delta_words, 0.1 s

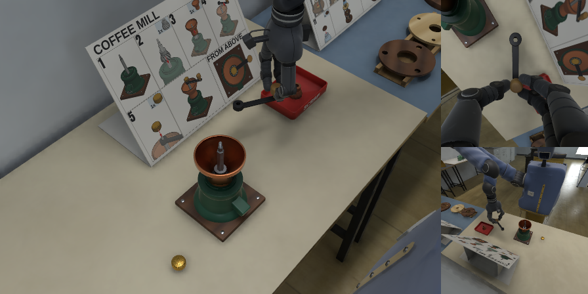R 124 715 762, -1 100 0, -23 0 97, 13, tips 0 -18 176, 15 18 178, -15 17 177. Camera 873, 0 77 64, 100 0 0

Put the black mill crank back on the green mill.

R up 40 near 2 ccw 1 close 13t500518492i500485494m500486494
